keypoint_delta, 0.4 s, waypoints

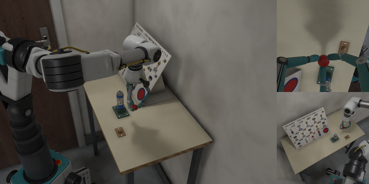R -11 758 877, 0 100 1, -100 0 -5, 22, tips 0 -16 199, 16 10 199, -15 10 199. Base. Camera 875, 0 61 79, 100 0 0

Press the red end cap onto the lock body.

R461463552484500500513500502t500511496i485491495m514492495 B500500500
